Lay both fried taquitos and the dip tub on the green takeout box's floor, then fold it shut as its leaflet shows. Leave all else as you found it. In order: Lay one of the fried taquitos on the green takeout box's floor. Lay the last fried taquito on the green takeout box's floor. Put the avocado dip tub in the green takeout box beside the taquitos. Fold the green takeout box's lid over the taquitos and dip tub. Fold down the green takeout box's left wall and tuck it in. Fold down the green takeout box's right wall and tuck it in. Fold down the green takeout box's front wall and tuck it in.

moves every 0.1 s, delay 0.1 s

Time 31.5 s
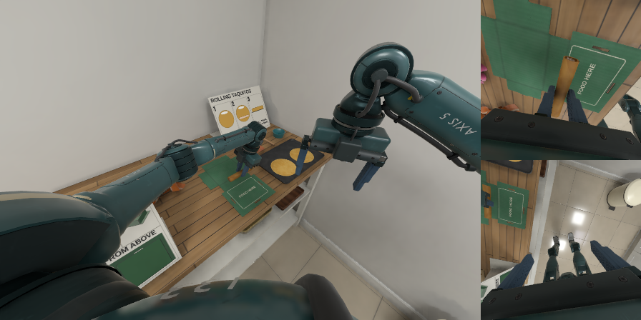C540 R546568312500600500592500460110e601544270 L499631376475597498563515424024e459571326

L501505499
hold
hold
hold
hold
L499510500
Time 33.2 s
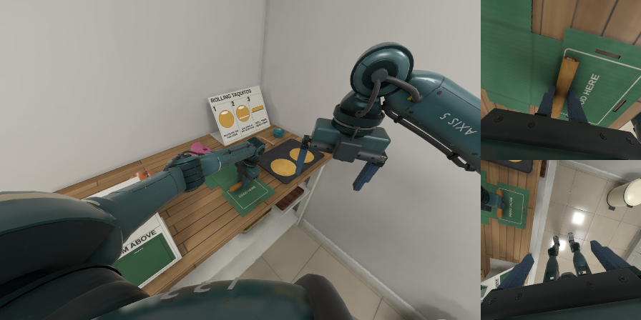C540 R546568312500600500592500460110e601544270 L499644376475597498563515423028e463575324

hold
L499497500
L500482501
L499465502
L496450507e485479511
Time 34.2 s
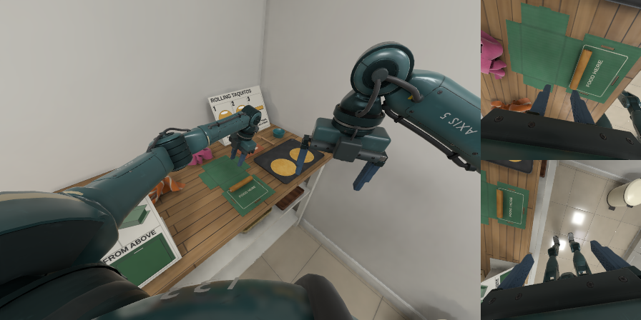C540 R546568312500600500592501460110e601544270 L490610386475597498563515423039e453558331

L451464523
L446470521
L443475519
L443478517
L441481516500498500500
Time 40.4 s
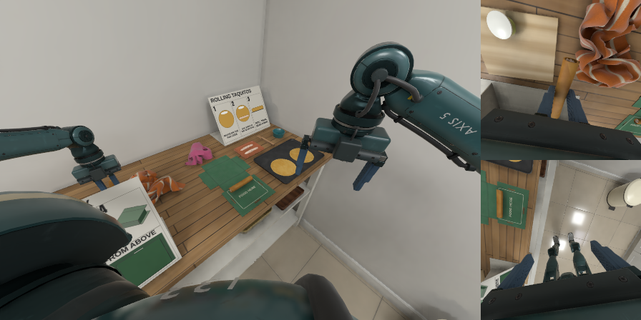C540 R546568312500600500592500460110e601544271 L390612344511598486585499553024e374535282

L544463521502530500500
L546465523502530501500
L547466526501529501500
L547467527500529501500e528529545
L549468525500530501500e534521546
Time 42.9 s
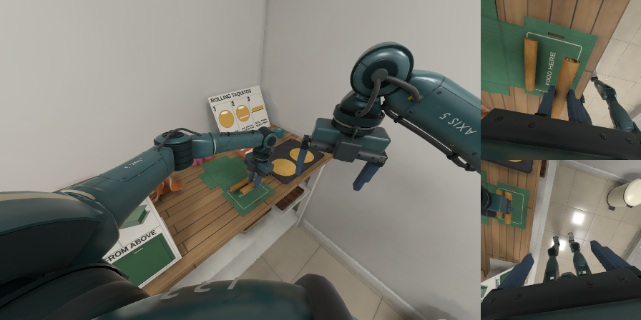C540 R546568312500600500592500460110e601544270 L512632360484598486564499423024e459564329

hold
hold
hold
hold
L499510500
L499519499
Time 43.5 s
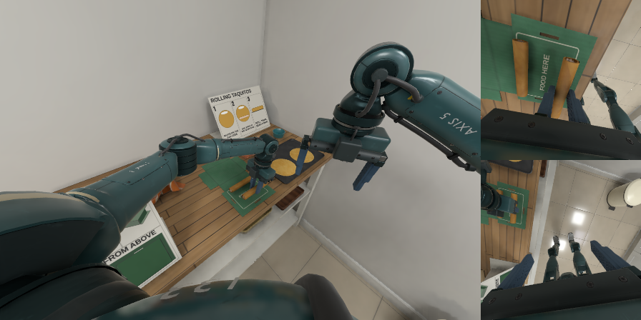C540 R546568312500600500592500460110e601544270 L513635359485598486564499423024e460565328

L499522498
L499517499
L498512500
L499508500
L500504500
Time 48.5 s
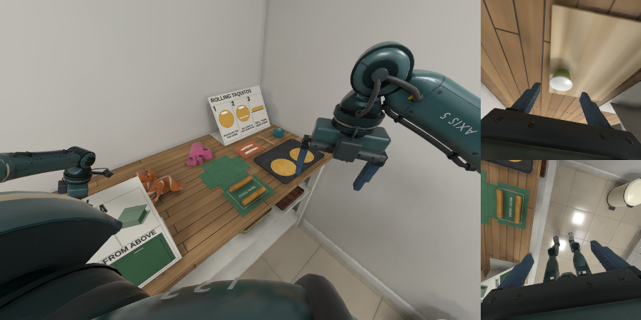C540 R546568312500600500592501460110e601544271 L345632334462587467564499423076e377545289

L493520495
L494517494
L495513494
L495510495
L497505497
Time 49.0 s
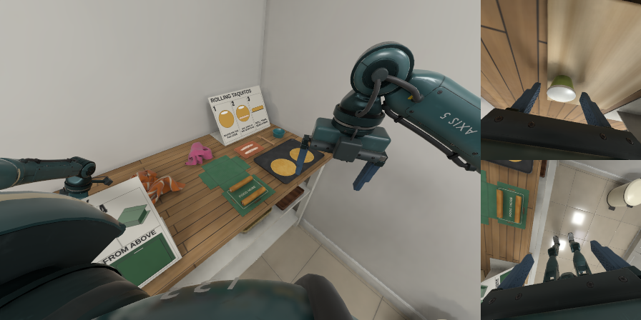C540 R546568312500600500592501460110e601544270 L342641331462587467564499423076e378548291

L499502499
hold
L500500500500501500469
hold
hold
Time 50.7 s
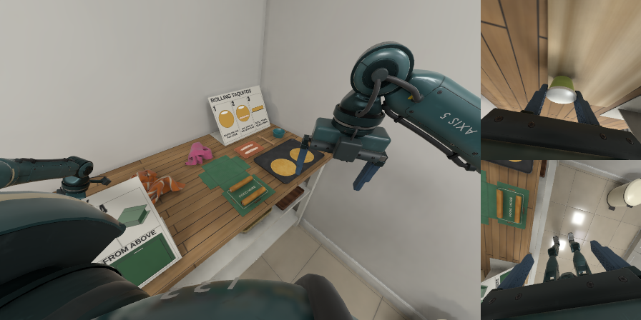C540 R546568312500600500592500460110e601544270 L342636331462587468564499423050e377546289

L501476501
L502476501
L502484500
hold
hold
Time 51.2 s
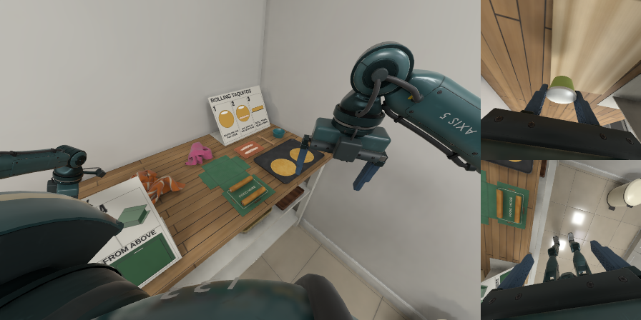C540 R546568312500600500592500460110e601544271 L343627331462587468564499423050e375542285

hold
hold
L521490509
L542480519
L552476525
L551478525
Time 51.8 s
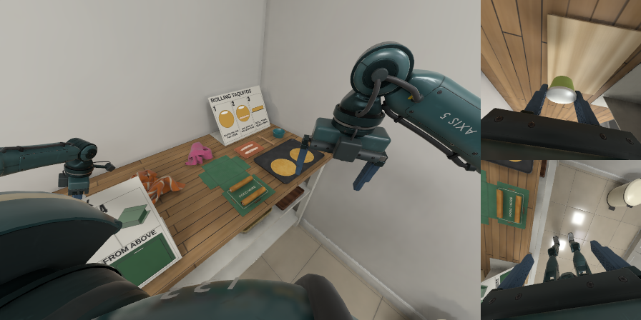C540 R546568312500600500592500460110e601544271 L357621337462587468564500423050e376543286

L550481526
L550482527
Re500500501 L550483529e517507529
L551484532e521505533
L552486532500504499500
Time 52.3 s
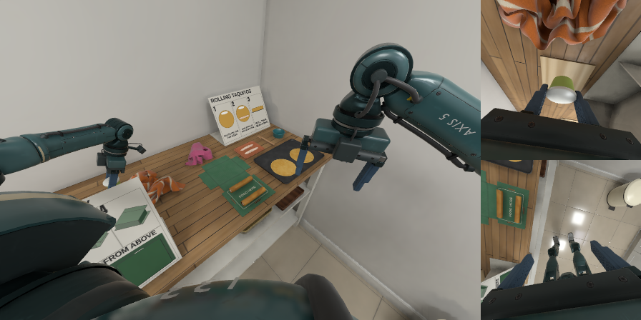C540 R546569312500600500592500460110e601545271 L384612352462587468564499423050e384547300

L552488530501509497500
L553490525502516495500
L554491521502523494500
L557491517502526494500
L559491513501526495500
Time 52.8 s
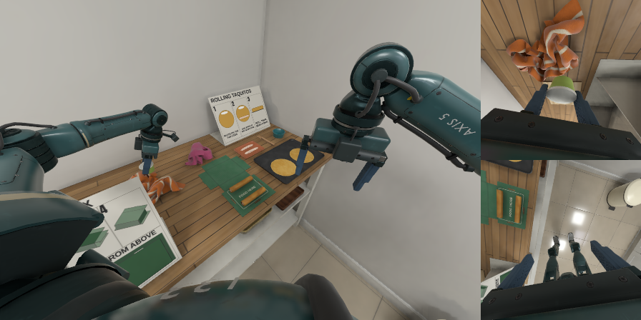C540 R546568312500600500592500460110e601544271 L409606364461590480540497409050e392548309

L561493509501526496500e519498517
L562493506502526497500e520496517
L561492503502527498500
L560492501502527499500
L558493500502526500500
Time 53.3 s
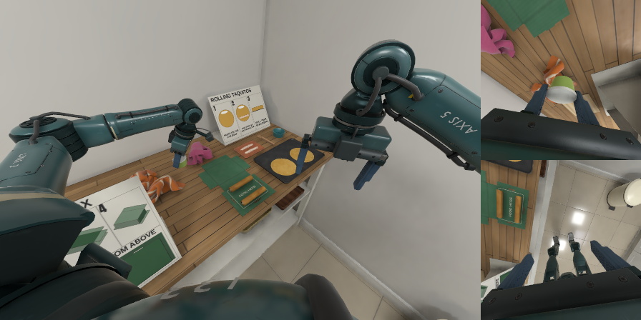C540 R546568312500600500592500460110e601544271 L445601367462592504487499401050e405547320

L557494500502526501500
L558493500502526502500
L559492500503526503500
L560493499503526504500
L561495499503526505500e545494514
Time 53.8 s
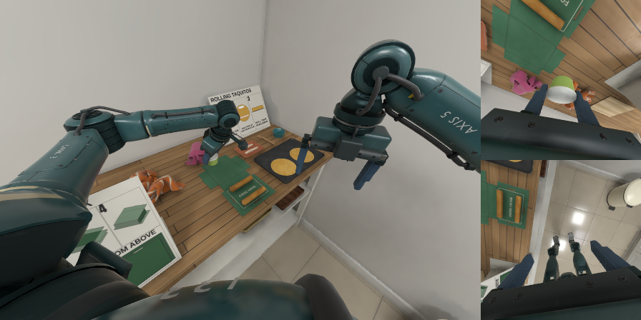C540 R546568312500600500592500460110e600544271 L476597367465590526443501418050e423547329

L562497499503523505500
L561501498502518504500
L556514499501511503500
L548526501
L527542503
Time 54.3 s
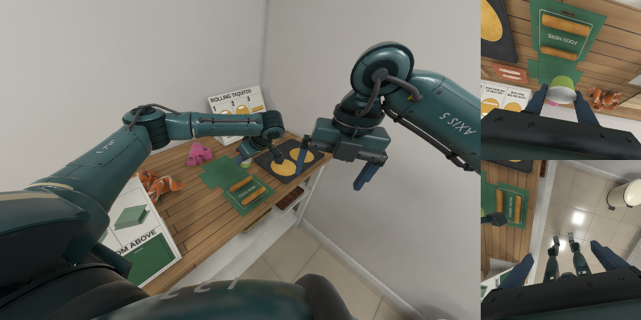C540 R546568312500600500592500460110e601544271 L506602367467586538423498437050e450549332

L505553504
L493556505
L490551505
L493541503e499517496
L495531502e501511497
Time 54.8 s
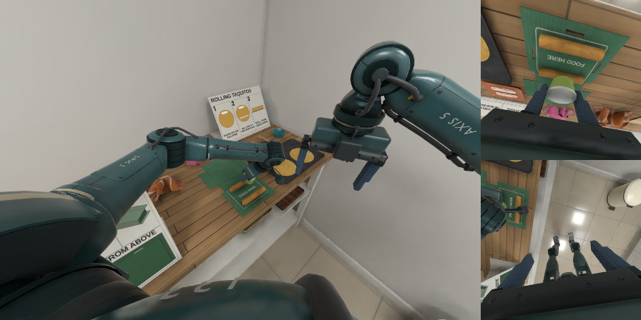C540 R546568312500600500592500460110e601544271 L506626369467586538423499436050e453560330

L498517501
hold
hold
hold
L500509500
L500517500
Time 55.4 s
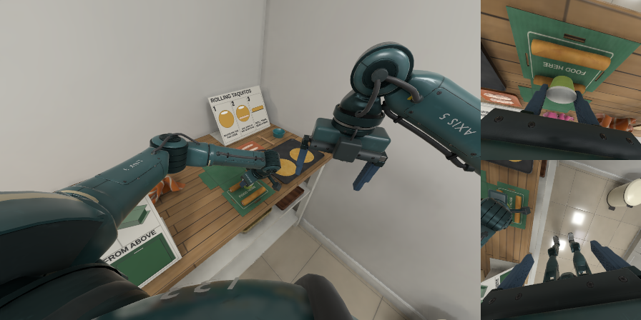C540 R546568312500600500592500460110e601544271 L505633369468586538423499436050e453564329

L500520499
L500516500
L500513499
L500509499
L500505499
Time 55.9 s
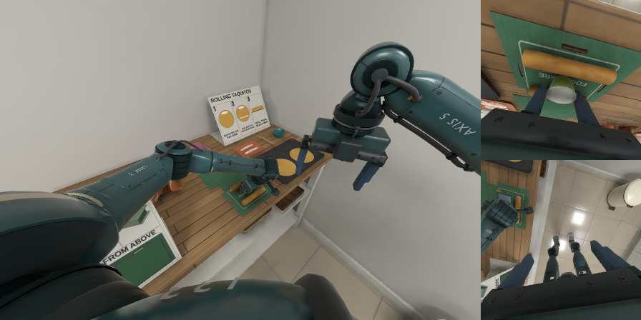C540 R546568312500600500592500460110e601544271 L505642369467586538423499436050e455568328

L500502500
hold
hold
R513503503500511500497e511491492 L500501500500500500514
R526505506500523501505e520483483 L500498500
R532504508499528501500e521479480 L502486499
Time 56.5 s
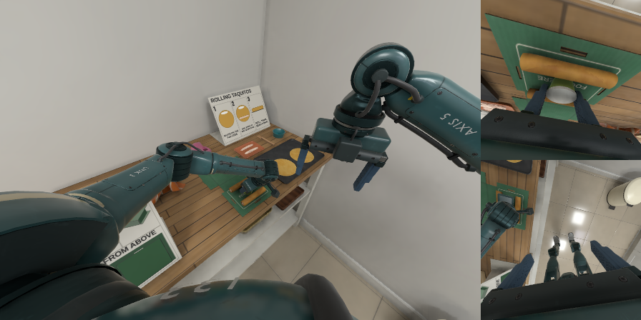C540 R549569313500600500587500450105e605541267 L505643369468587538423499436055e456568328

R531503509499528501497e516480483 L505472498500498499500
R531502509500528501500e514481483 L505466498502491495500
R532501508500528500497e513485483 L506465499503483490500
R533503506499528500500e510494487 L506471498504474486500
R533503506499528501497e510501488 L507475499505468483493
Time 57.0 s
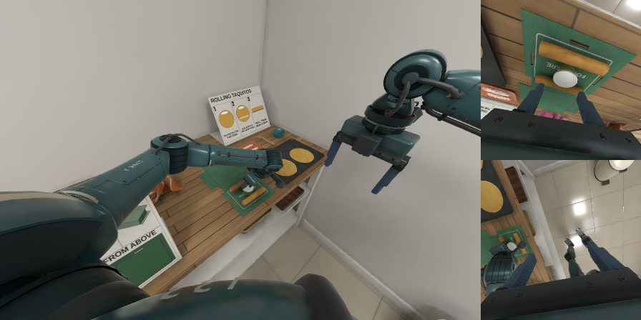C540 R566570317498600500551500414099e612533259 L507628368470589536435509424064e452562330

R532504506499527501500e509501489 L508478498505465483500
R531504506499527500500 L508478497504464484490
R532503507499528500500 L508478497503464484500
R533503507499528500495 L508477498503464485495
R532503506499527500500 L508477498503463486500
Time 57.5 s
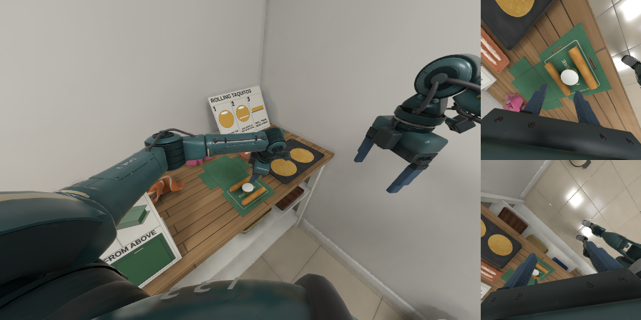C540 R584573320496600499501499400092e616534254 L512616366478594526499526403048e452562330

R531503505499527500497 L509478498502463486495e503496501
R531503506499528500500 L509478497501463487500e504495501
R531504506498528499500 L509477497500462488495e506496501
R531504506498527499500 L510478497500462489500e507497500
R531503506499527500495 L510479499499462490497e509496500
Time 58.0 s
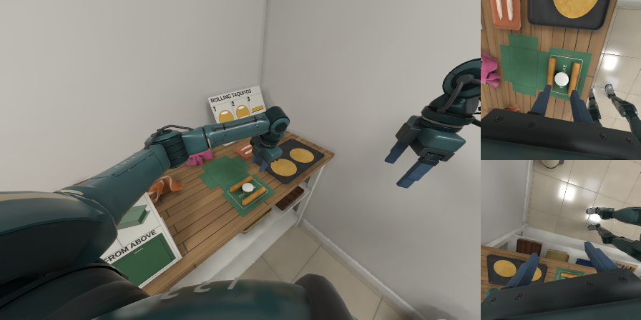C540 R601574323496600498452496412088e617534252 L516603365487598516566520428037e454560330

R532502506499528500500 L510479499499462491500e509495500
R533503507498528500497 L510479498498462491500e507489502
R532503508498527500500 L510479497497462492500e505488501
R529503508498526499500 L509478498497461493500e505483502
R518503505499516499500 L509478497496461494500e505485501
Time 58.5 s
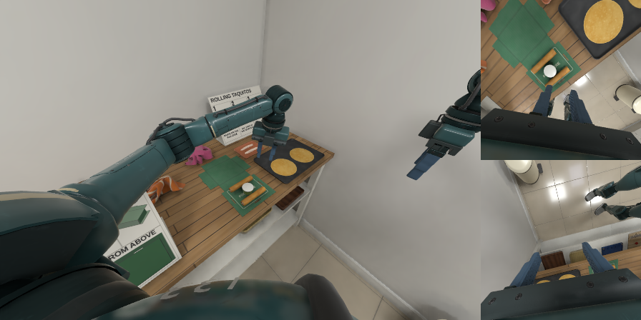C540 R618576326494600497416493447080e615534255 L522592364496600506599505488034e458554331

L509479497496464494500e503482502
L506487498497477496500e500487501
L501495500
hold
R500500501500500500500 L500500500500500500500
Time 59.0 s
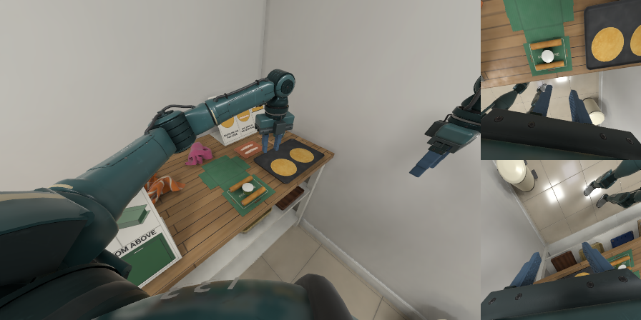C540 R621576327494600497411493455080e614534256 L525585364501600500596499530034e459549331

L500500500
hold
hold
B500499502
B501497504
B501495508
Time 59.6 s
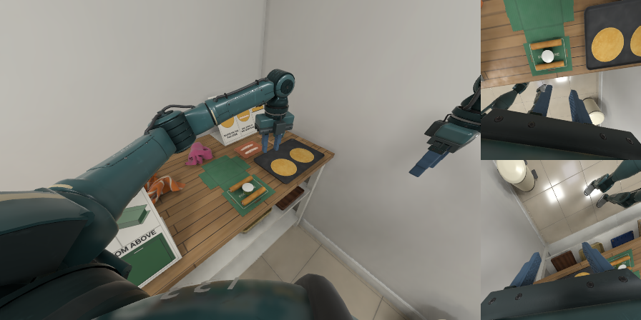C540 R620576327494600497411493455080e614534256 L525585364501600500595499530034e459549331

B502492511
B502490514
B503488517
B503487521
B503485524
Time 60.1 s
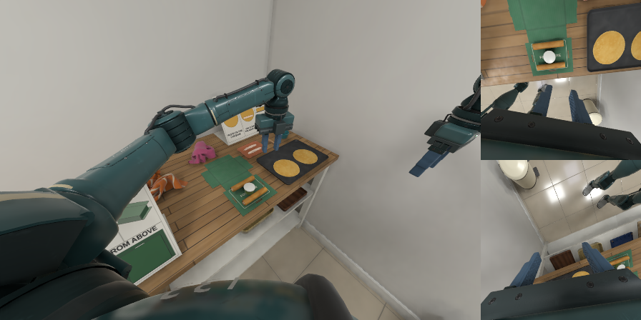C540 R620576327494600497411493455080e615534257 L525585364501600500596499530034e458549331

B504482527
B505480529
B505479532
B505477535
B506475538
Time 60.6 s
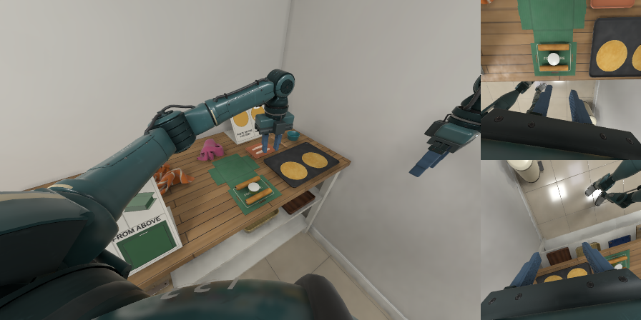C540 R620576327494600497411493455080e615534257 L524585364501600500596499530034e458549331

B507473541
B507472543
B507470545
B507469547
B508468550
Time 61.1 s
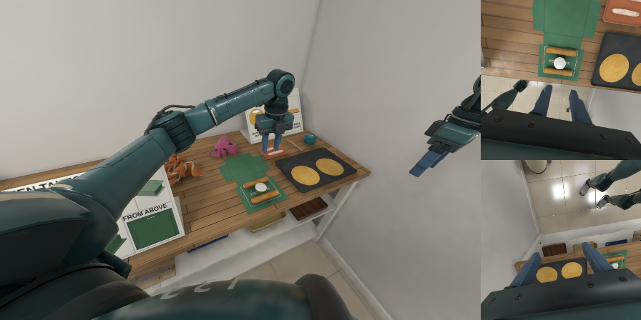C540 R621576327494600497411493455080e615534258 L525585364501600500596499530034e458549330

B509466552
B509465553
B509464555
B510463557
B510462558
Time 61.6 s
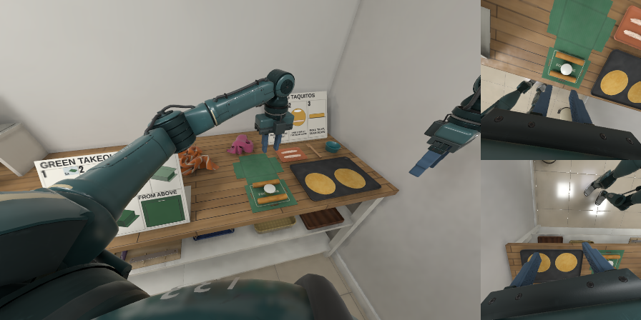C540 R620576327494600497411493455080e615534258 L525585364501600500596499530034e458549330

B510461559
B510460560
B511460561
B511460562
B511460562
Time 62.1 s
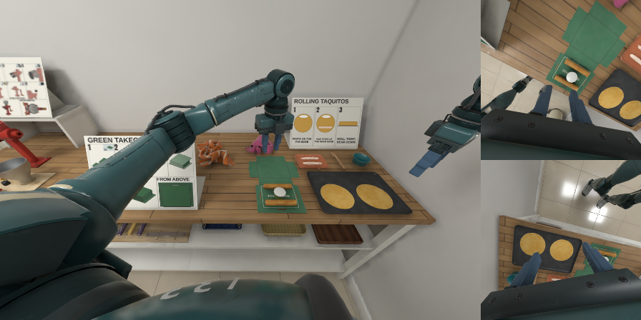C540 R620576327494600497411493455080e615534258 L525585364501600500596499530034e458549330

B510459563
B510459563
B511459563
R500500500 B511459562
B511459562
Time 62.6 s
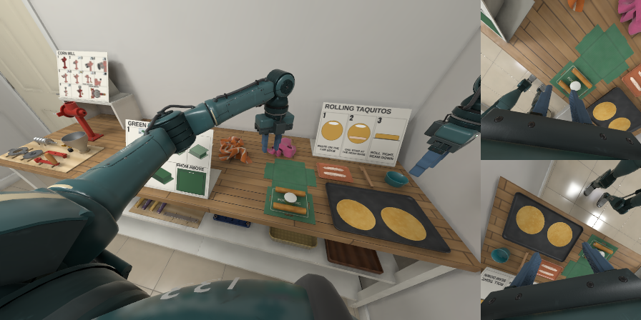C540 R621576327494600497411493455080e614534256 L525585364501600500596499530034e459549332

B511459562
B511460561
B510461560
B510461559
B510462559
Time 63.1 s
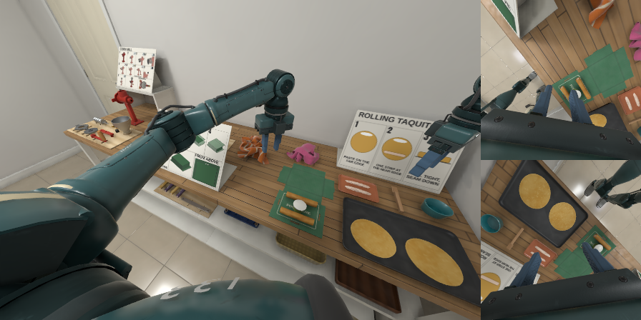C540 R620576327494600497411493455080e615534258 L525585364501600500596499530034e458549330

B510463557
B509464555
B509464554
B508466552
B508467550
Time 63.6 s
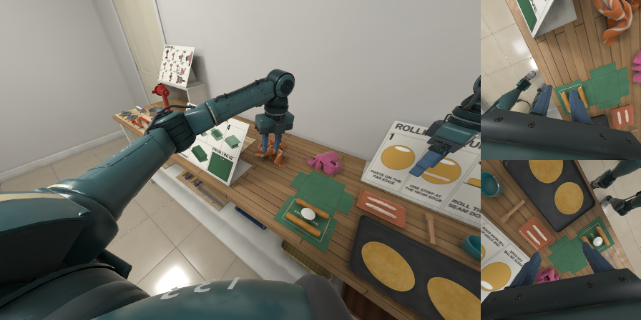C540 R620576327494600497411493455080e615534258 L525585364501600500596499530034e458549330

B508468548
B508470546
B507472544
B506473541
B506474539
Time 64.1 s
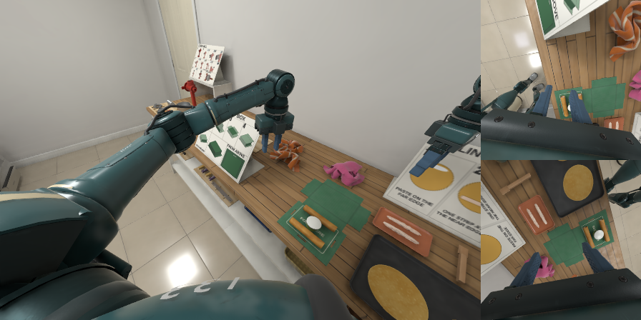C540 R620576327494600497411493455080e614534256 L524585364501600500596499530034e458549331

B506476536
B505478533
B504480530
B504482527
B504484525
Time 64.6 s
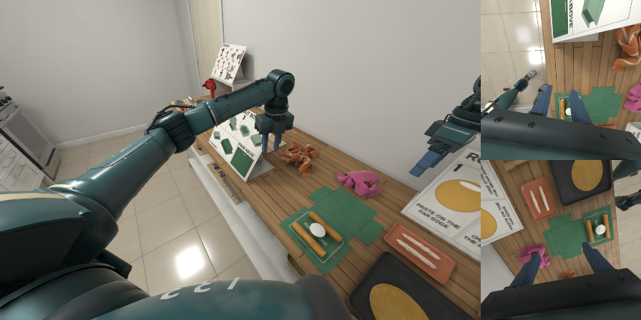C540 R620576327494600497411493455080e614534256 L525585364501600500596499530034e459549331

B503486522
B503488518
B502490515
B502492512
B501494509
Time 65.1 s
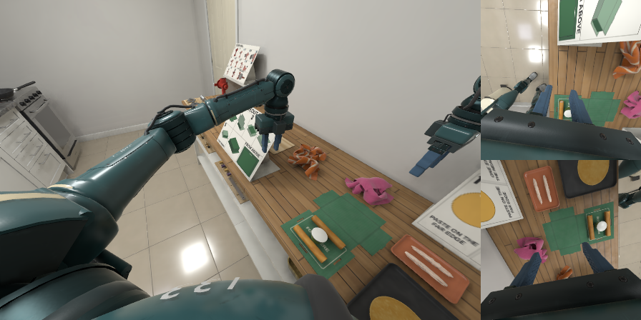C540 R620576327494600497411493455080e614534256 L525585364501600500596499530034e459549331

B501497505
hold
hold
hold
hold
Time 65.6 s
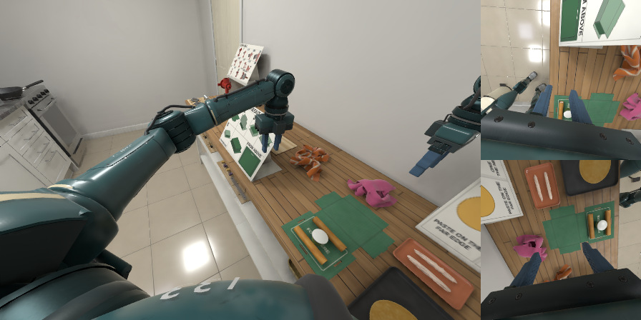C540 R620576327494600497411493455080e614534256 L525585364501600500596499530034e459549331

hold
R500503500e500503500 L500503500e500503500
R500509500e500509500 L500509500e500509500
R500515500e500515500 L500515500e500515500
R500521500e500520500 L500521500e500520500
R500525500e500524500 L500525500e500524500
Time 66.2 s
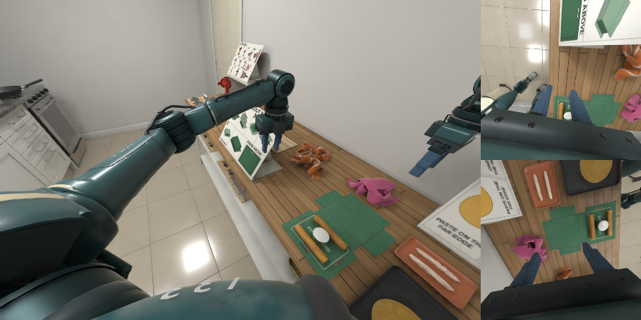C540 R620576327494600497411493455080e614534256 L525585364501600500596499530034e459549331

R500528500e501526500 L500528500e499526500
R500525500e500523500 L500525500e500524500
R500523500e500522500 L500524500e500523500
R500522500e500522500 L500522500e500522500
R500522500e500522500 L500521500e500522500
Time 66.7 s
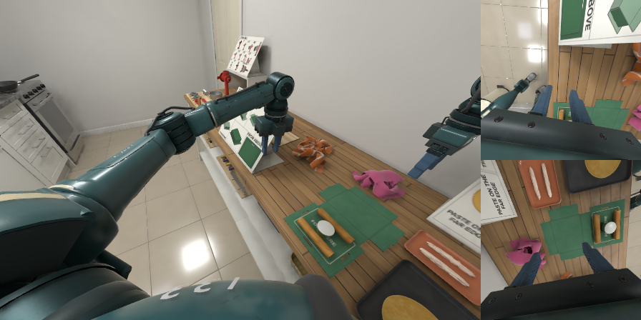C540 R620578327494600497411493455080e615535256 L525587364501600500596499530034e459550331

R500523500e500523500 L500522500e500523500
R500522500e500523500 L500523500e500523500
R500521500e500522500 L500522500e500522500
R500521500e500521500 L500522500e500521500
R500521500e500521500 L500520500e500521500
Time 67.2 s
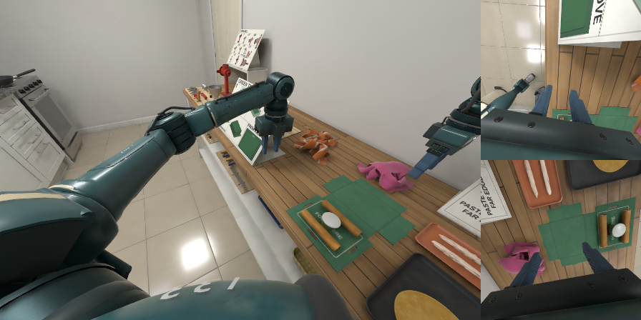C540 R621578327494600497411493455080e615535255 L525587364501600500596499530034e458550331

R500521500e500521500 L500521500e500521500
R500521500e500521500 L500521500e500521500
R500520500e500520500 L500520500e500520500
R500516500e499518501 L500516500e501518500
R500510500e499514501 L500510500e501513500
